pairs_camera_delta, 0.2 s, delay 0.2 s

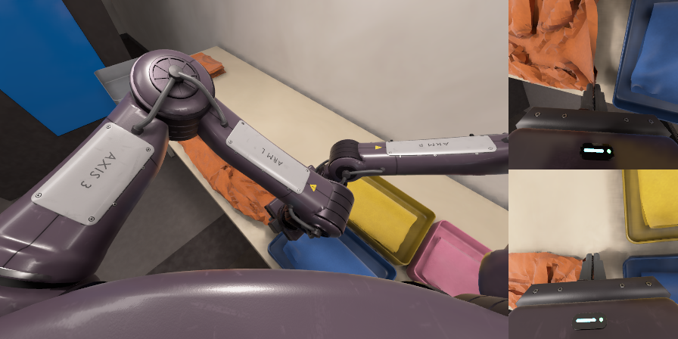R 194 59 661, 3 14 99, 60 79 -14, 2. L 61 158 568, -21 32 92, 60 78 -14, 2. Base. Head 0 55. Camera 651, 0 -57 -82

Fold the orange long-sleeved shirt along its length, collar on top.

R: position x=+2 y=+3 z=+2 rotation rx=+0.3 ry=-0.3 rz=+0.2 grip=-2 | L: position x=+1 y=+3 z=+1 rotation rx=+0.2 ry=-0.4 rz=+0.2 grip=-1 | base forward=+0 left=+0 turn_left=+0.0
